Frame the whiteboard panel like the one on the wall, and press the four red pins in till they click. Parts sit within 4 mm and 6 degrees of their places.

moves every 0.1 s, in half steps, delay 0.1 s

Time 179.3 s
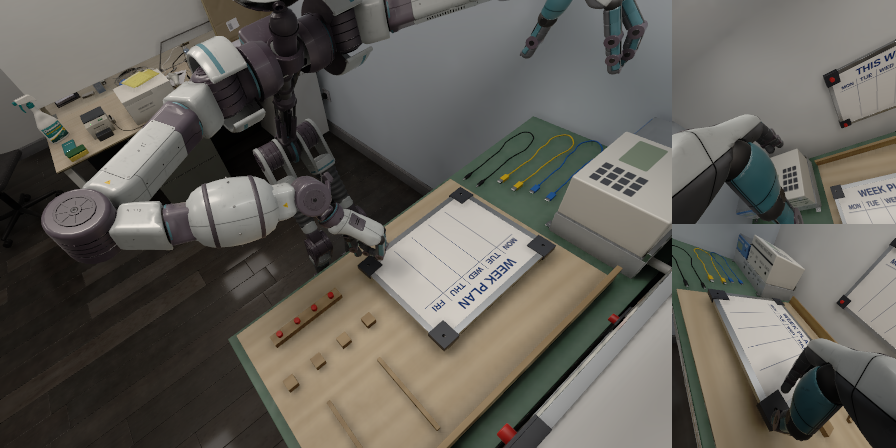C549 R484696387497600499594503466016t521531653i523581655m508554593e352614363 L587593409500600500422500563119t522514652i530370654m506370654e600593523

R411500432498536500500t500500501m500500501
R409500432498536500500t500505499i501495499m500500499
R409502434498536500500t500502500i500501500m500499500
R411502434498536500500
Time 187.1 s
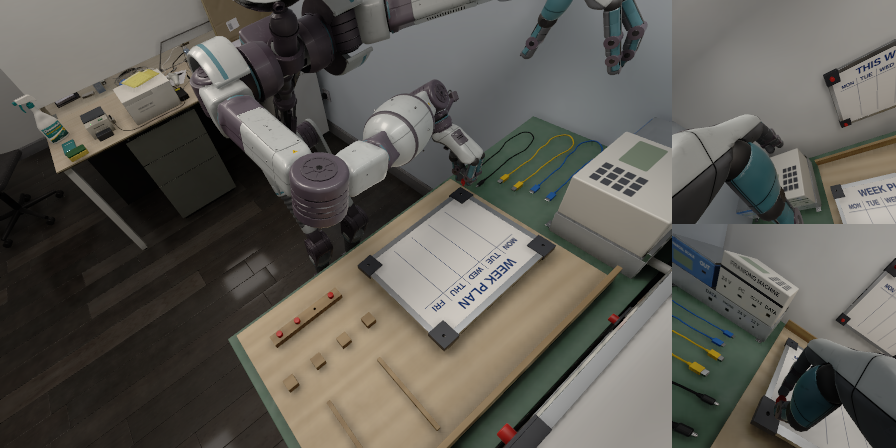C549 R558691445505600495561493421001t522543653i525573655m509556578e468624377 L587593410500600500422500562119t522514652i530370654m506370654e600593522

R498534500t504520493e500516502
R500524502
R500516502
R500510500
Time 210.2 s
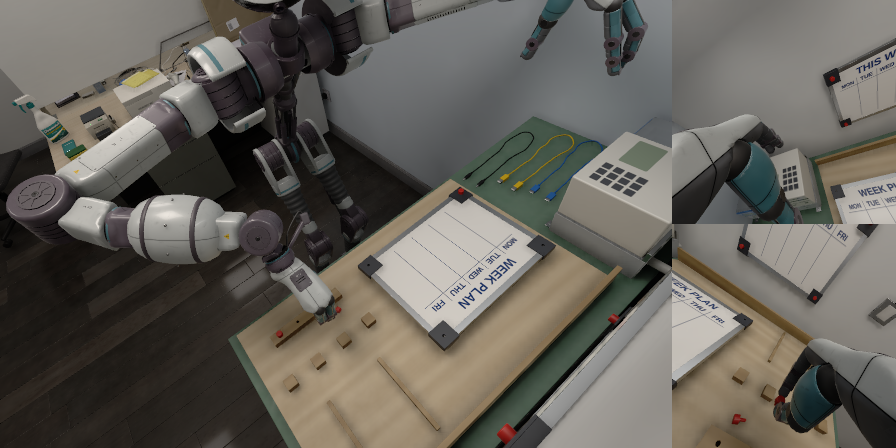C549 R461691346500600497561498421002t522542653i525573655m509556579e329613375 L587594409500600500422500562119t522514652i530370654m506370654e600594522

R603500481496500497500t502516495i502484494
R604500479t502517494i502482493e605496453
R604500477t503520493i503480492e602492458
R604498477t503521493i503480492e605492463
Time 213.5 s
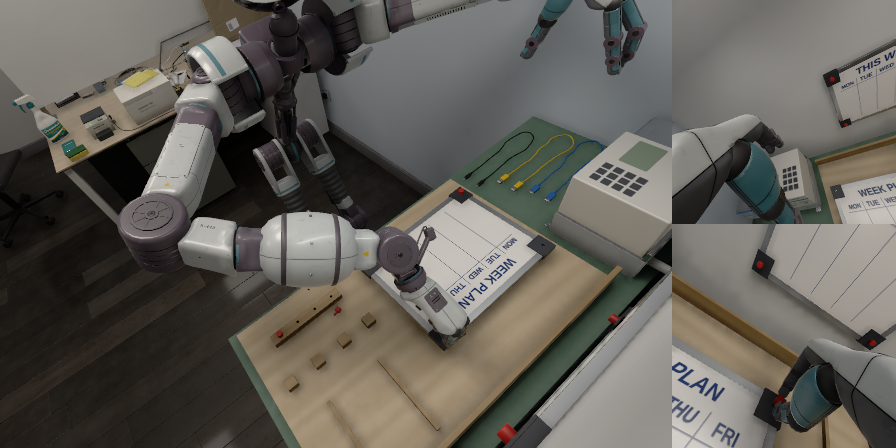C549 R526699335503600496561495421002t522542653i525573655m509556579e394616354 L587593409500600500422500562119t522514652i530370654m506370654e600593522

hold
Rt501511497i501489496
Rt501513496i502487495
Rt501515495i502485495
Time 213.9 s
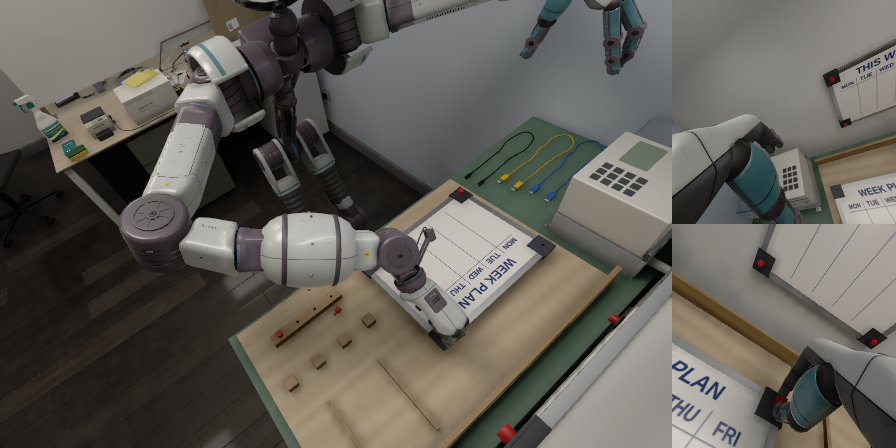C549 R526700335503600496561495421002t522542653i524572655m509556579e395616354 L587593410500600500422500562119t522514652i530370654m506370654e600593522

Rt502518494i503482494
R500508498t502520493i503480492
R500512498i504479492
R500516498t503520493
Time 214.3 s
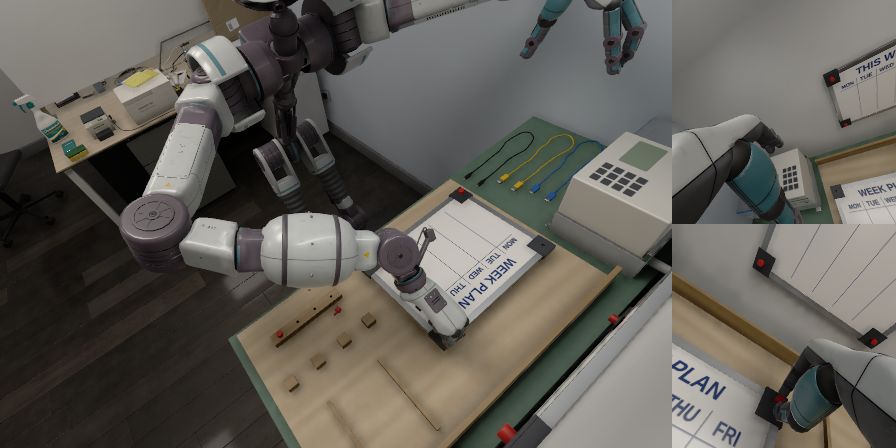C549 R527700335503600496561495421001t522543653i524572655m509556579e395616354 L587593410500600500422500562119t522514652i530370654m506370654e600593522

R500514498
R500514500
hold
hold
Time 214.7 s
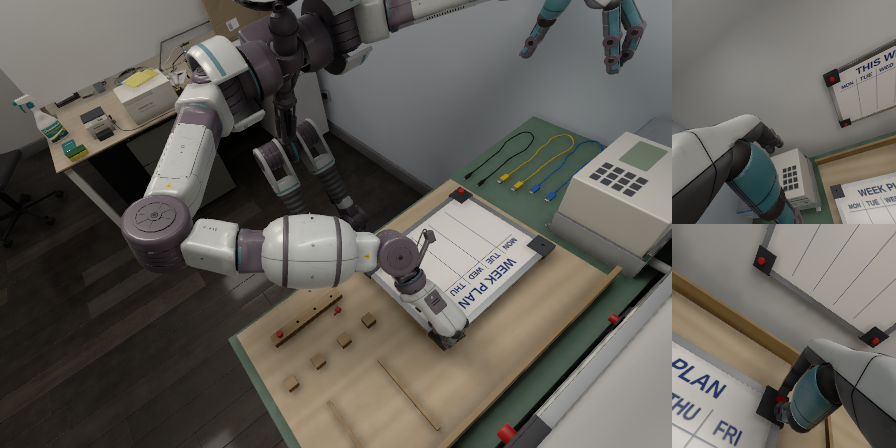C549 R527701335503600496561495421000t521543653i525572655m509556579e395617354 L587593410500600500422500562119t522514652i530370654m506370654e600593522

hold
R500506498t502510497i501489496
R500500498t501500500i500499500
R500500498t500499500i500501500
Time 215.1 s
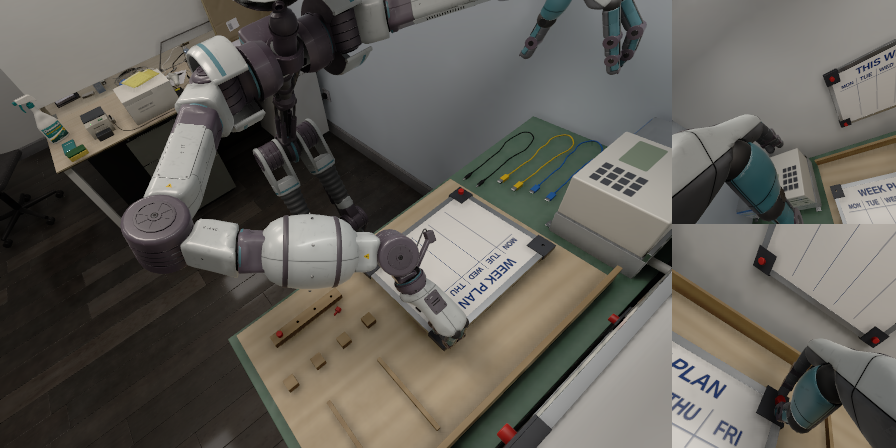C549 R527701335503600496561495421001t520542653i525572655m509556579e395617354 L587593410500600500422500562119t522514652i530370654m506370654e600593522

R500498498
R498488500t500500499i500501500
R496472499i500501500
R483452503500496500500t500496500i499505500m500500501e471472501
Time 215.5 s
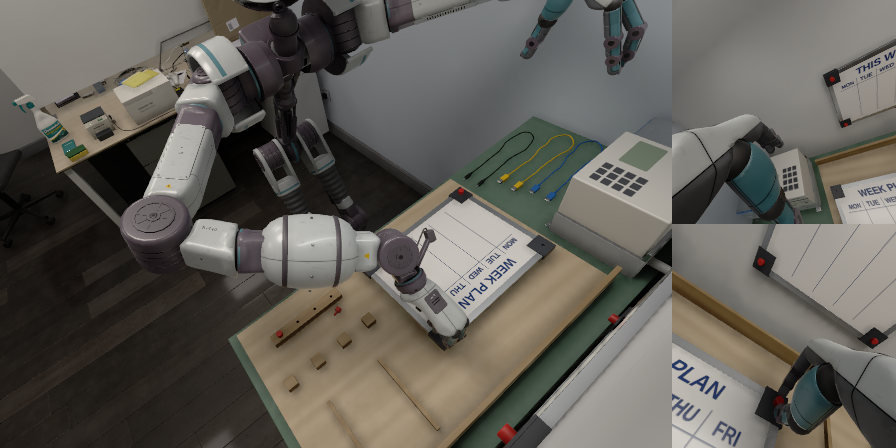C549 R526700335503600496561495421004t520541652i525574655m509556579e395617354 L587593409500600500422500562119t522514652i530370654m506370654e600593522

R466446510500490500500t501492501i499509500m500499506e451464503
R433464520502480500500t501494501i498507500m500498509e417472507
R403490526502472500500m500498509e391488514
R388506530504468503500m499500507e376498521
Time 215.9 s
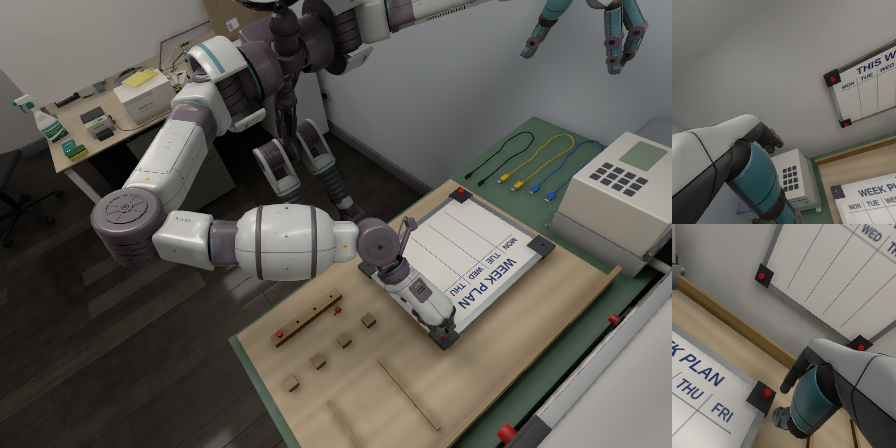C549 R519691336503600495567495426012t521535653i524581655m509554584e385611355 L587593410500600500422500562119t522514652i530370654m506370654e600593522

R389504528502466500500m499501504e376496529
R390508530504466503500m500500503e381496535
R392508532504466503500m500500502e387498540
R392506532504466503500e387498546
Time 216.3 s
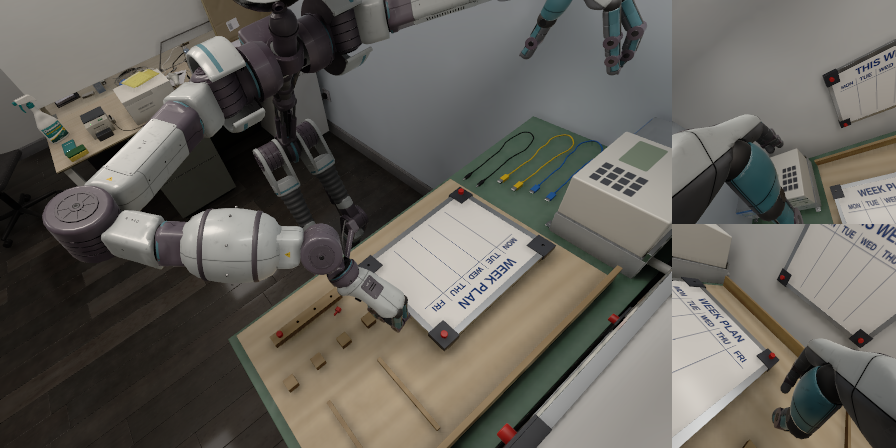C549 R493693343502600496584497446013t521534653i523582655m509554591e359610360 L587593409500600500422500563119t522514652i530370654m506370654e600593522

R390508530502468502500m500501501e393504551
R391506528502468502500e396502556
R395508529504468503500e404504557
R416504523504474501500
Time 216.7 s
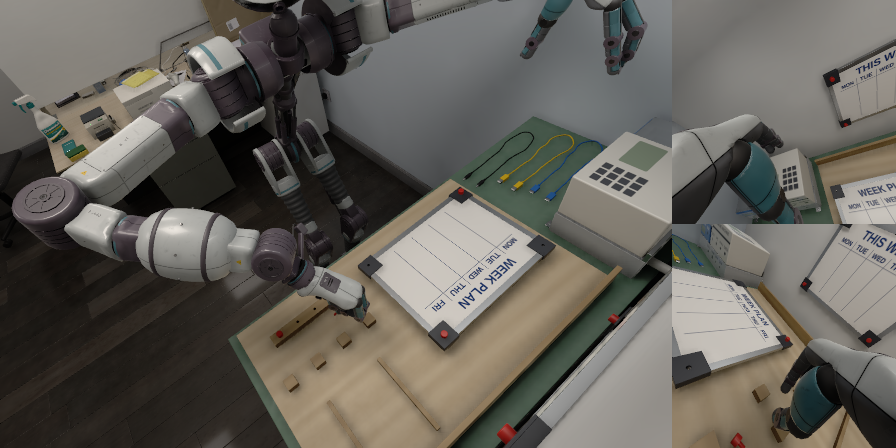C549 R470695349500600496595499467014t521534653i523582655m509554593e337611371 L587593409500600500422500563119t522514652i530370654m506370654e600594522

R440504517502482500500
R466504510502488502500
R485502503
hold
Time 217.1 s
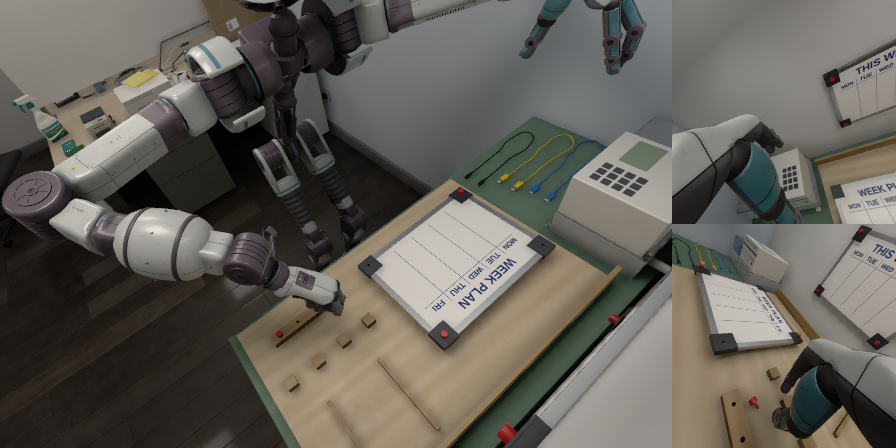C549 R459695352499600497598500479014t521534653i523582655m509554593e324612379 L587593410500600500422500562119t522514652i530370654m506370654e600594522

hold
hold
hold
R505508507502512502500t500503500i500497499
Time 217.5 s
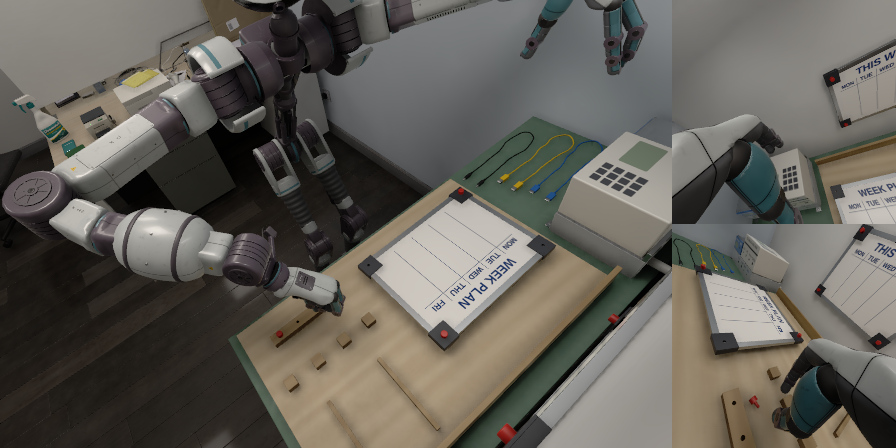C549 R459695352499600498598501479014t521534653i523582655m509554593e324612379 L587593409500600500422500562119t522514652i530370654m506370654e600594522

R512514514501524504500t501505499i501493498
R518520522501538504500t500501500i500497500
R521524526501546504500t500501500
R521532526501542504500t501508498i501494498m500500498
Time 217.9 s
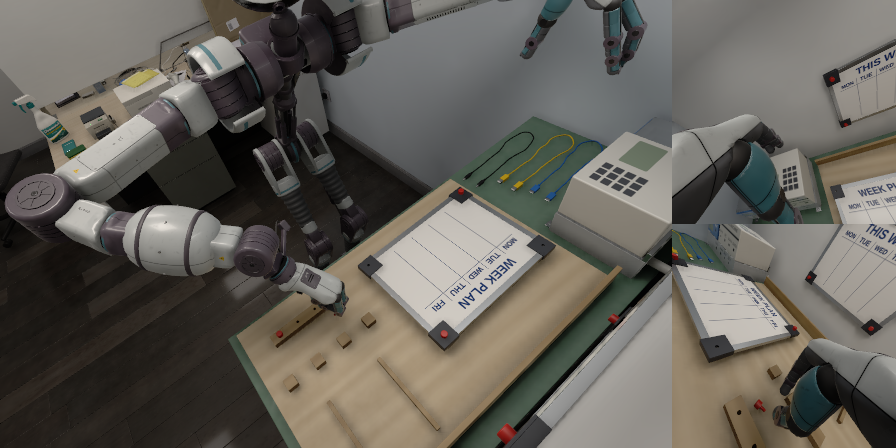C549 R461698354497600499593502464008t522537653i524577654m509554593e326613377 L587593409500600500422500562119t522514652i530370654m506370654e600593522

R517536519501534504500t500499500i500501500m500500501
R510534510500520502500t500499500m500500501
R504530503t499496501m500500501e514502490
R500520502
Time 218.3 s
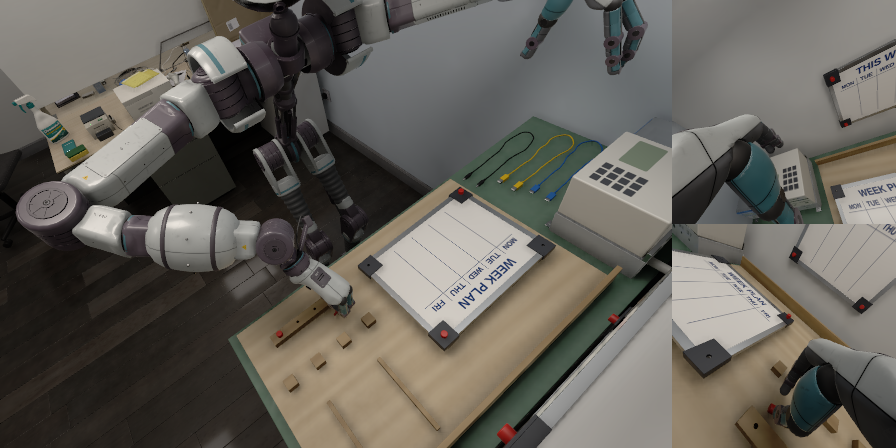C549 R464705358496600501581504442008t522538652i524578655m509554593e333615373 L587593409500600500422500562119t522514652i530370654m506370654e600593522

R498510500500500500500
R498504500
R500502500
hold
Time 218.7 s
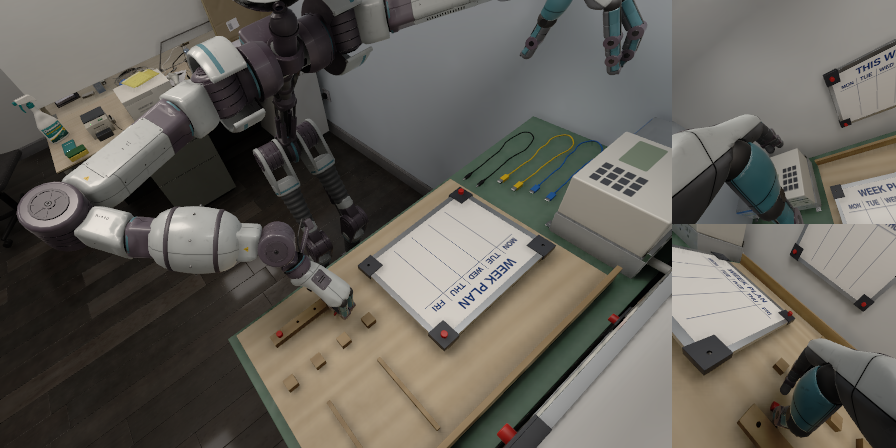C549 R464707358496600501581504442009t521537653i523579655m509555593e334615372 L587593410500600500422500562119t522514652i530370654m506370654e600593522

hold
R502508498
R502514498
R502518498
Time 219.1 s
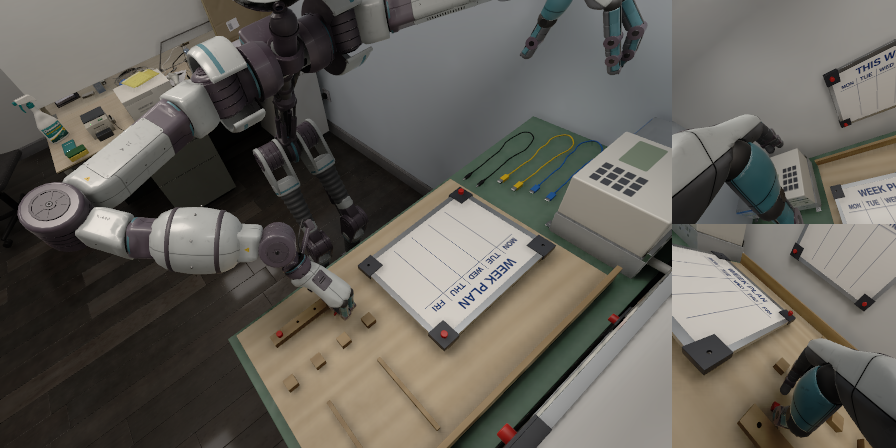C549 R465708358496600501581504442009t521537653i523579655m509555593e334615372 L587593410500600500422500562119t522514652i530370654m506370654e600593522

R500514500
R500510500
R500508500
R502508500
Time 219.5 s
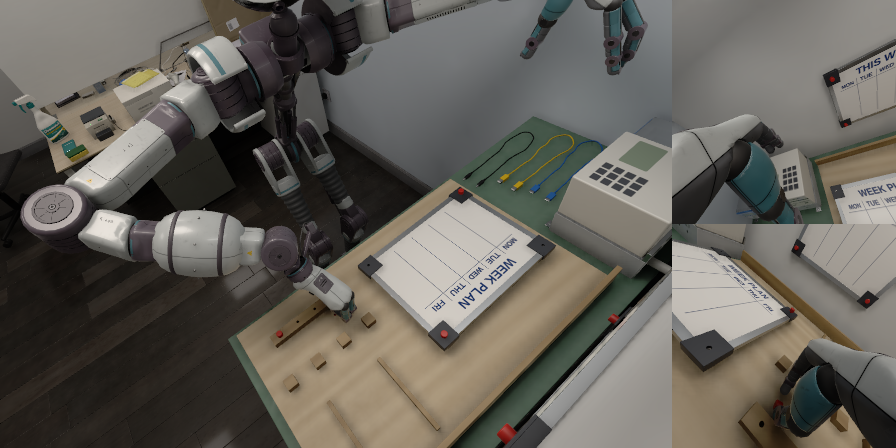C549 R465711358496600501581504442009t521537653i523579655m509555593e335616372 L587593409500600500422500562119t522514652i530370654m506370654e600593522

R500508500
R500506500
hold
hold
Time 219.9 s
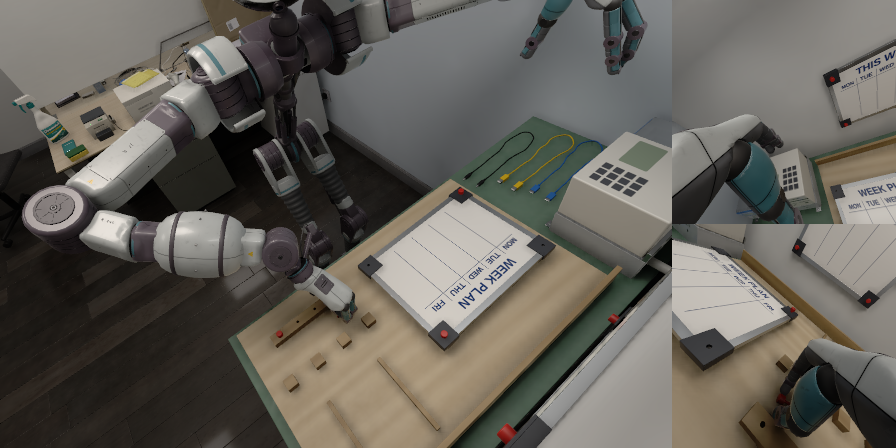C549 R465712358496600500581503442009t521537653i523578655m509555593e335617371 L587593410500600500422500562119t522514652i530370654m506370654e600593522

Rt500502500i500498500
Rt500504500i500496500
hold
Rt500504500i501495500
Rt500503500i501494500
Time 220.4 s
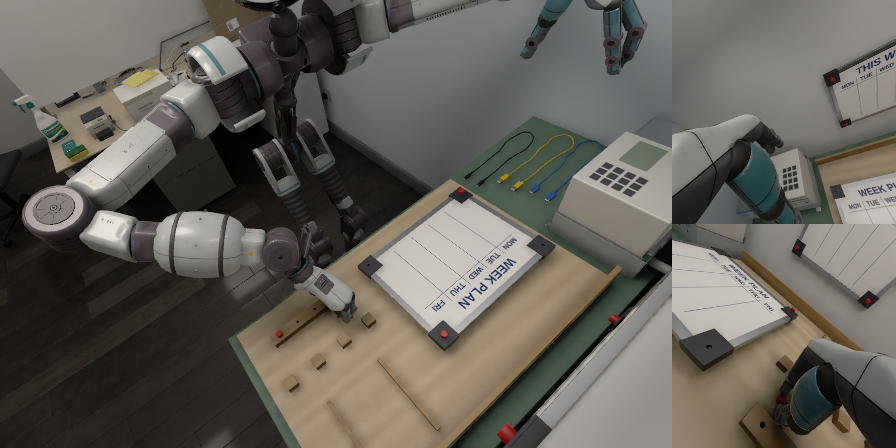C549 R465712358496600500581503442005t521540653i523577655m509554593e335617371 L587593410500600500422500562119t522514652i530370654m506370654e600593522

Rt500503501i501494500
Rt500503500i501493499
Rt500500499i501496499
Rt500505498i501493498m500500498
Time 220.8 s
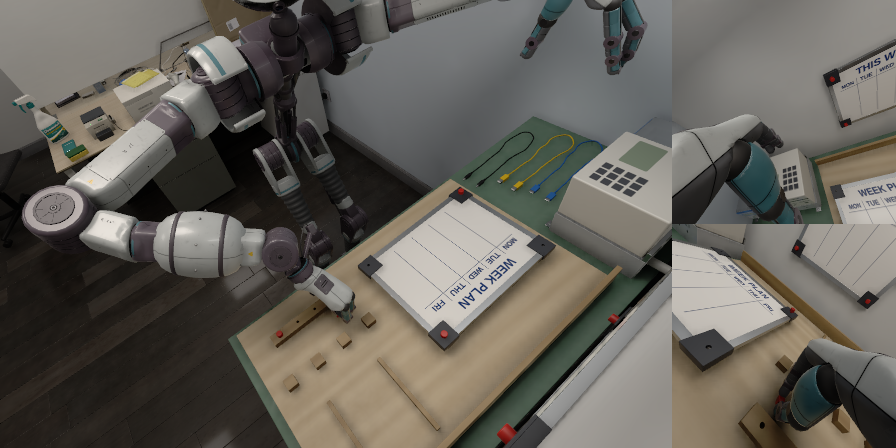C549 R465712358496600500581503442001t522542654i524574656m509554593e335617371 L587593410500600500422500562119t522514652i530370654m506370654e600593522

Rt501509497i502489496m500499496
Rt501512497i502487496
Rm500500496
Rm500500496
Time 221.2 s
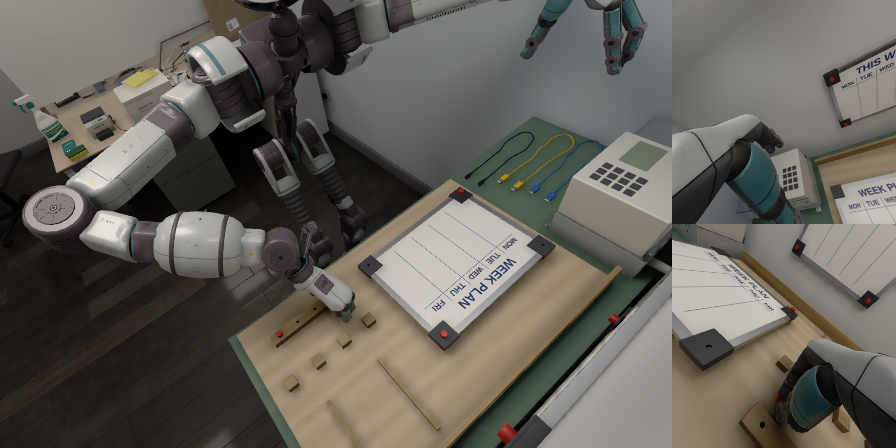C549 R465712358496600500581503442000t521543653i524572655m509554590e335617372 L587593409500600500422500562119t522514652i530370654m506370654e600593522

Rt501509498i501490497m500500496
Rt501504499i500494498m500500496
R498502502
R498498502
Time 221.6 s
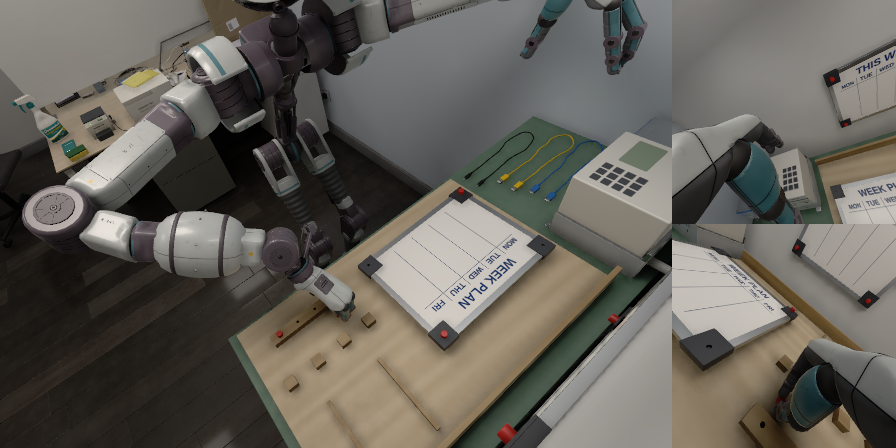C549 R465712358496600500581503442000t521543653i524572655m509554585e335617371 L587593410500600500422500562119t522514652i530370654m506370654e600593522

R500492500
R500484500t502507498i501494498
R500478500m500501501
R500472500t500502499i500497499
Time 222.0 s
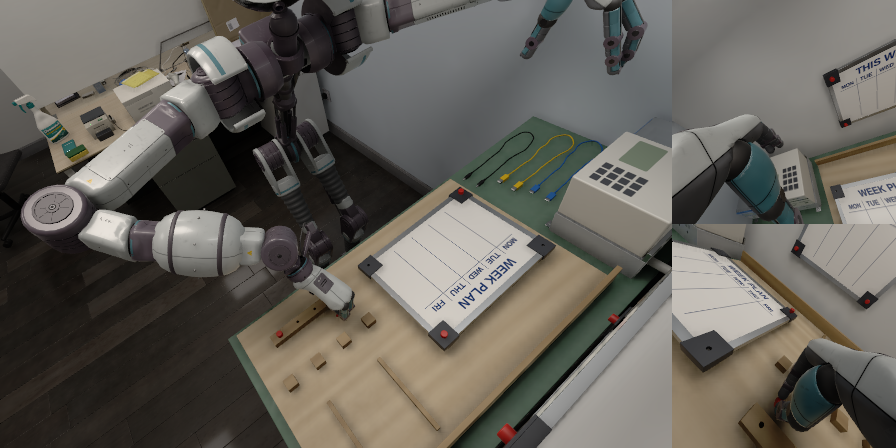C549 R465710358496600501581504442000t522546652i525568654m509554583e335616372 L587593409500600500422500562119t522514652i530370654m506370654e600593522

R500468500t499501500i500497500m500500501
R500472498t499495502i499505502m500499507
R500480500t499499502i499502502m500499509
R500486500t500501501i500499501m500500507
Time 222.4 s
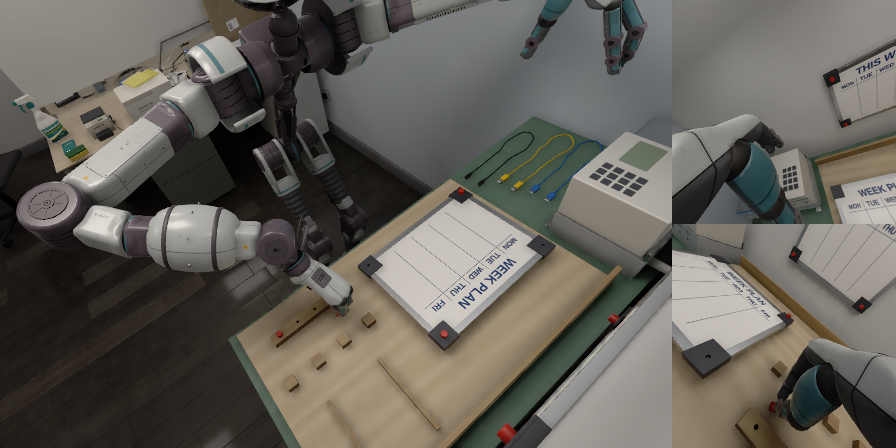C549 R465705358496600500581504442000t522547652i525566654m509555585e333615373 L587593409500600500422500562119t522514652i530370654m506370654e600593522

Rt500505500i501495500
Rt500506500
R500500500t500502499i501496499
Rt500507498i501491497m500500498
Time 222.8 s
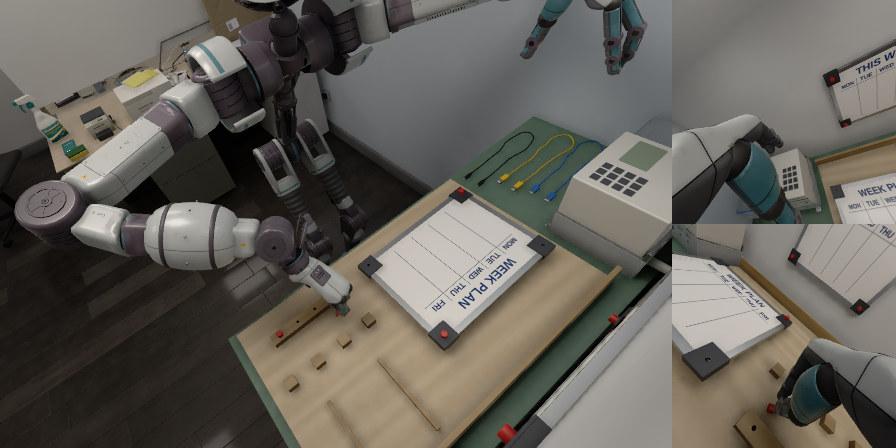C549 R465702358496600500581504442000t522548653i525566656m509554593e333615373 L587593409500600500422500562119t522514652i530370654m506370654e600593522

Rt500504499i500495499m500499496
Rt500505499
R500504500t500502499i500499499m500500498
R500506500498498498500t500495499i499507500m500501502
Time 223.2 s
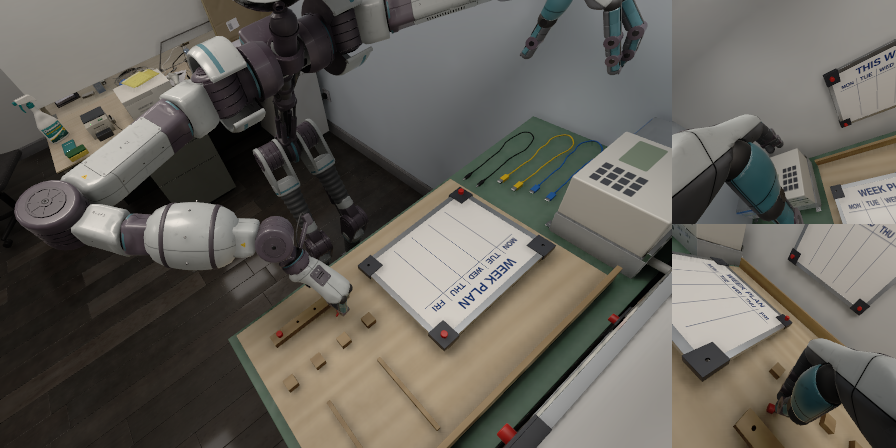C549 R465702358496600501581504442000t521549654i525565655m509553589e333615373 L587593409500600500422500562119t522514652i530370654m506370654e600593522

R502508498496496497500t500490500i498517502m500501504
R502508498497496495500t500490500i498514500
R502508498
R500508500498498498500
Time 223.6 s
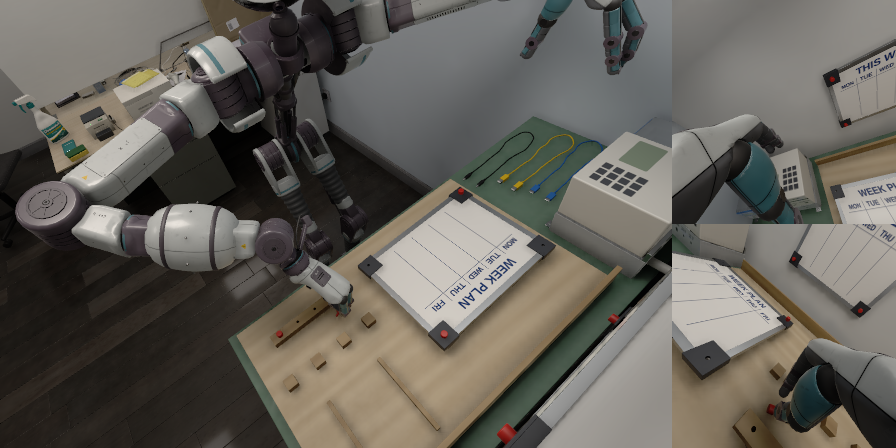C549 R465704358498600499582501443005t521540653i523577656m509554592e332615373 L587593409500600500422500562119t522514652i530370654m506370654e600593522

R500510500498496498500
R500512500498496498500
R500514498498498498500
R500516498
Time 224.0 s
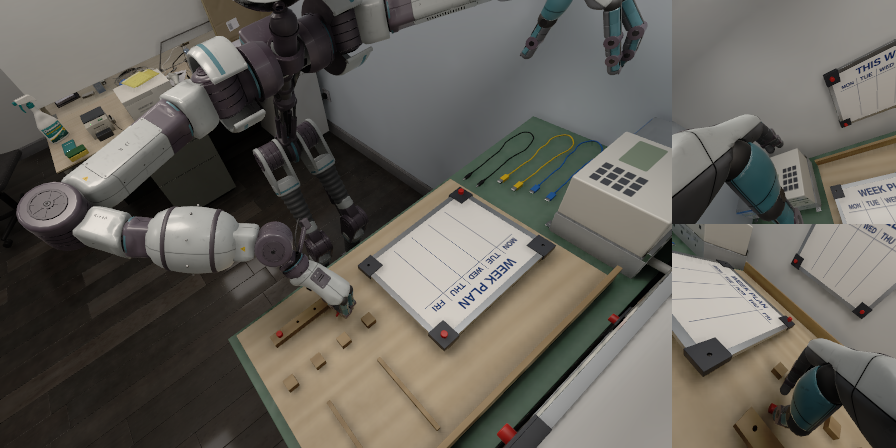C549 R465706358499600498584500445009t521537653i523579655m509554593e332616374 L587593409500600500422500562119t522514652i530370654m506370654e600593522

R500518500
R500518500
R500516500
R500514500
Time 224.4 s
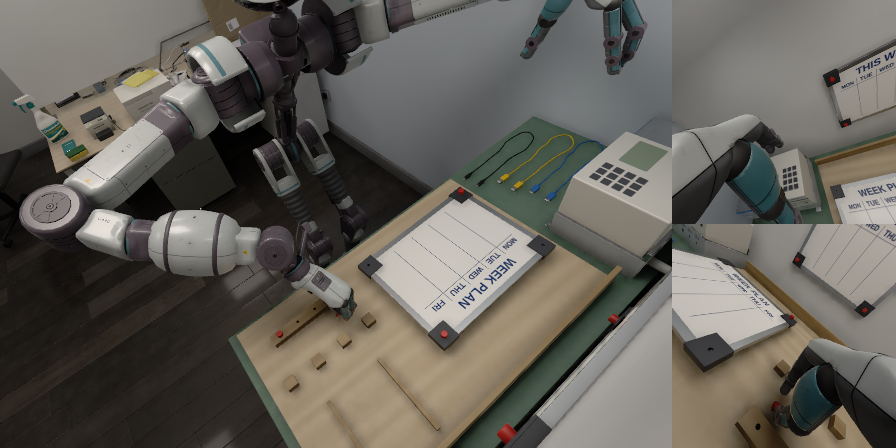C549 R465709357500600498584499445009t521537653i523579655m509554593e332617373 L587593409500600500422500562119t522514652i530370654m506370654e600593522

R500510500
R500508500
R500506500
hold
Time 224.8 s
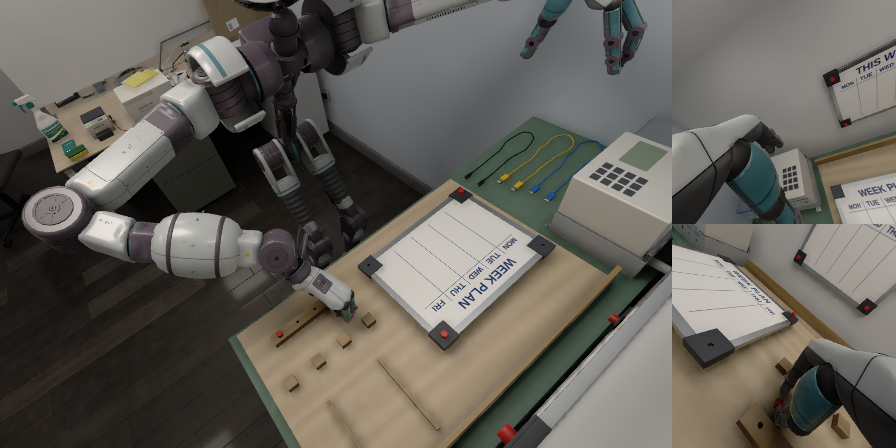C549 R465711357500600497584499445009t521537653i523579655m509554593e333618373 L587593409500600500422500562119t522514652i530370654m506370654e600593522

hold
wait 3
R502500500i500500499
hold
hold
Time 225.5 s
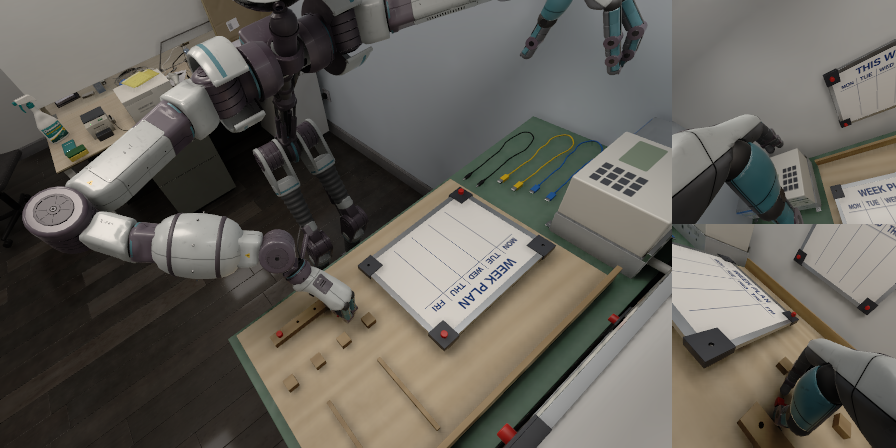C549 R466712357500600497584499445009t521537653i523578655m509554593e333619373 L587593409500600500422500562119t522514652i530370654m506370654e600593522

Ri500501500
hold
Rt500503500i500500501
Rt500505500i500497501
Rt500505500
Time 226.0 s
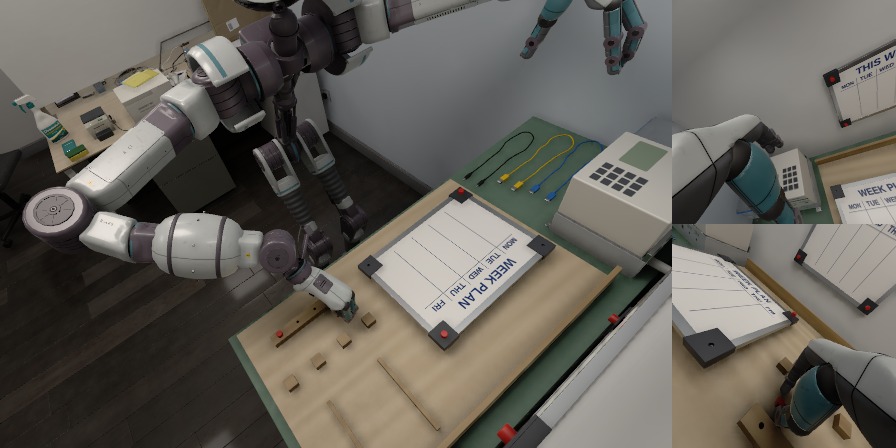C549 R466712357500600497584499445009t521538653i523579655m509554593e333619373 L587593409500600500422500562119t522514652i530370654m506370654e600593522

Rt500505500i500494500
Rt500504500i501493500
Rt500502500i501493500
Rt501503499i501495498m500500499
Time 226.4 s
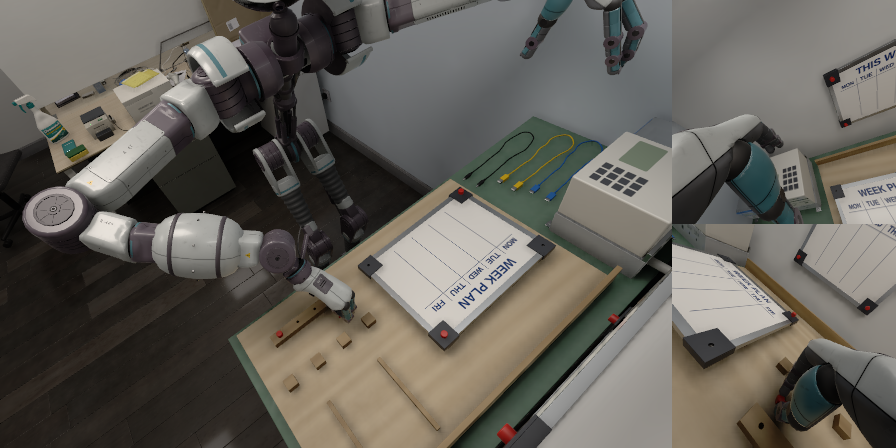C549 R466712357500600497584499445001t521543654i524575656m509554593e333618373 L587593409500600500422500562119t522514652i530370654m506370654e600593522

Rt501507498i501493497m500500497
Rt502512496i502490496m500499496
Rm500500496
Rt501512497i502489497m500500496
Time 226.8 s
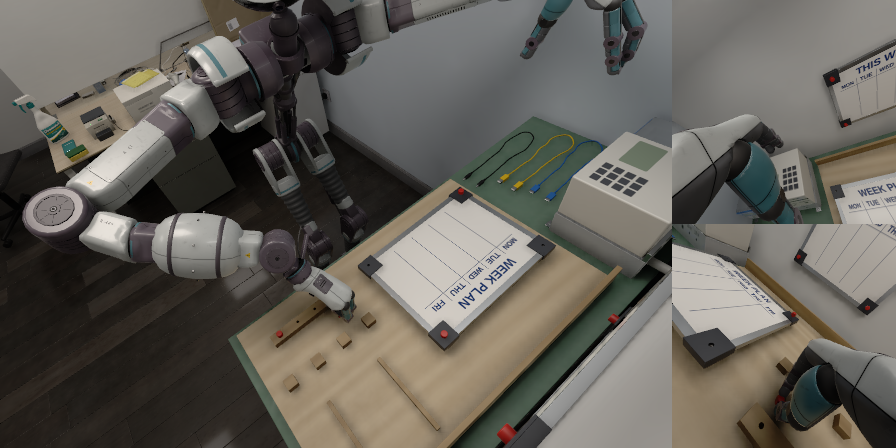C549 R466712357500600497584499445000t521543653i524573655m509554590e333619373 L587593409500600500422500562119t522514652i530370654m506370654e600593522

Rt501511497m500500496
Rm500500496
hold
Rm500500496
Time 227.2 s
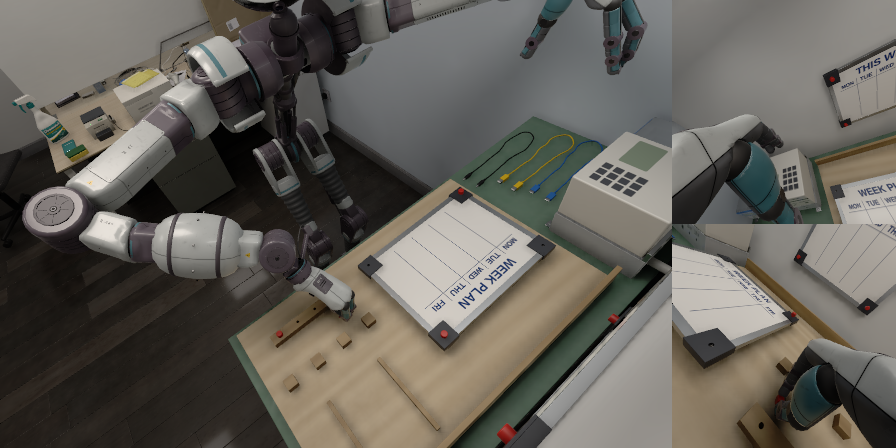C549 R466712357500600497584499445000t521544653i524573655m509554585e333618373 L587593409500600500422500562119t522514652i530370654m506370654e600593522

hold
Rm500500496
hold
R503502496
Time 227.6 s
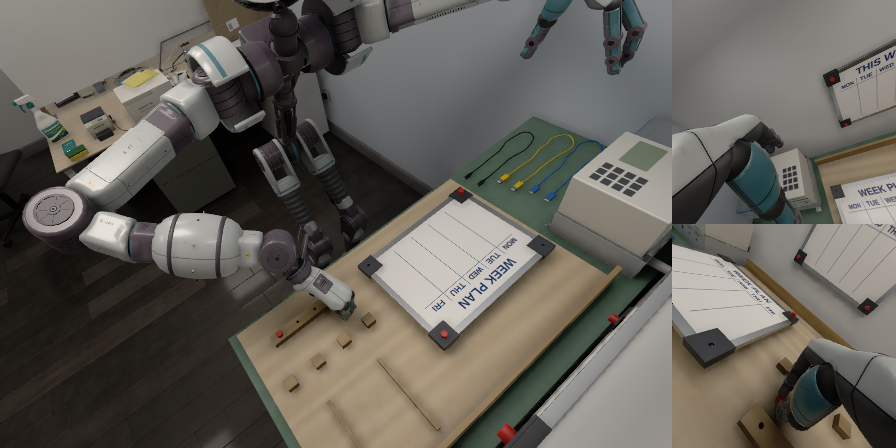C549 R466712357500600497584499445000t521544653i524573655m509554581e333618373 L587593409500600500422500562119t522514652i530370654m506370654e600593522

R505502495m500502498
R507500495
R507500495
R507500495
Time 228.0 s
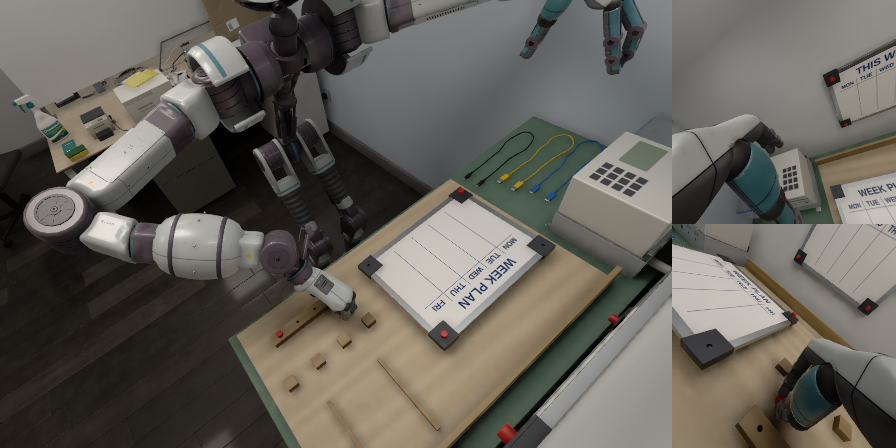C549 R467712357500600497584499445000t521544653i524573655m509556579e334619372 L587593410500600500422500562119t522514652i530370654m506370654e600593522

R505500497
hold
hold
Rt502509497i501491497
Rt501504499i501496499
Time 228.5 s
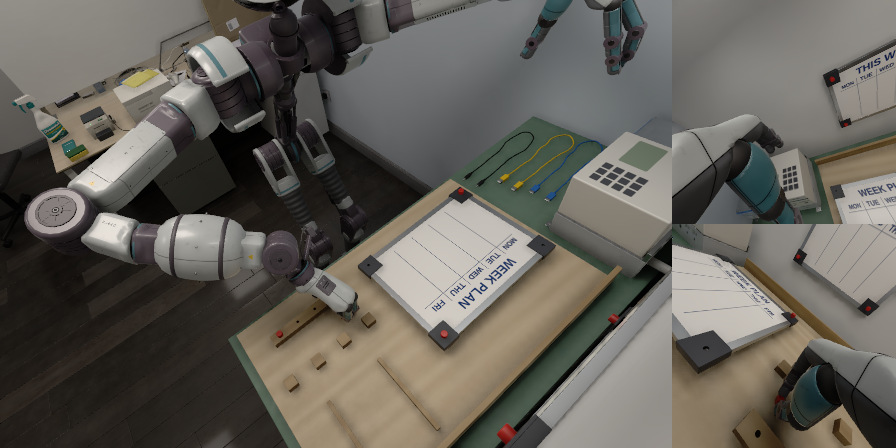C549 R468712356500600497584499445000t521544653i524573655m509556578e335619372 L587593409500600500422500562119t522514652i530370654m506370654e600593522

Rt500499500i500501500
hold
Rt500499500i500501500
Rt500499500
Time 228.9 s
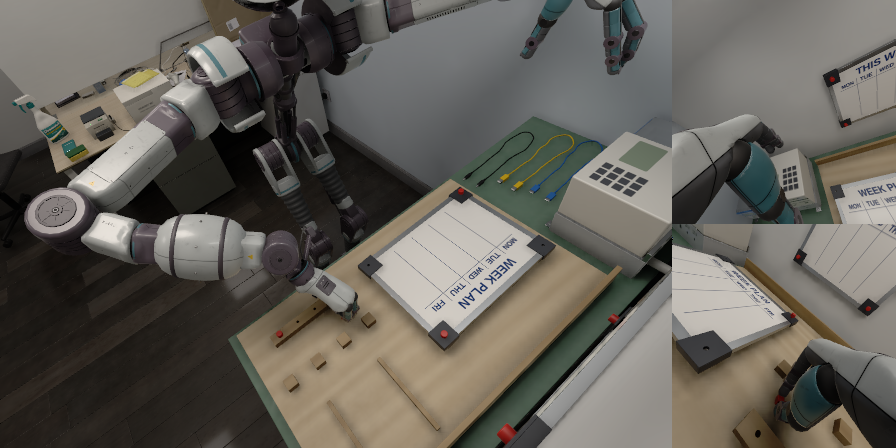C549 R468712356500600497584499445002t521542653i524574656m509556578e335619372 L587593409500600500422500562119t522514652i530370654m506370654e600593522

Rt500498500i500502500
Rt500494500i499506500m500500502
Rt500495500i499505500m500499507
Rt500497500i499503500
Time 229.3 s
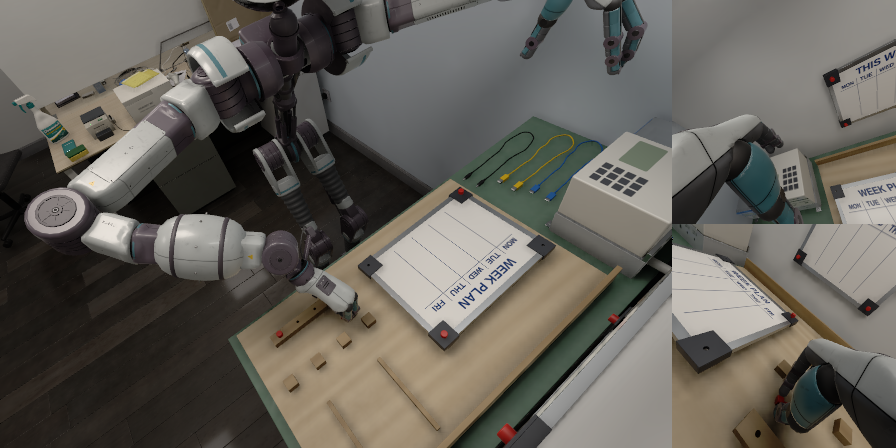C549 R468712356500600497584499445006t521540653i524577656m509556579e335619372 L587593409500600500422500562119t522514652i530370654m506370654e600593522

Rm500499509
Rm500500505
Ri500499499m500501504
Rm500500503
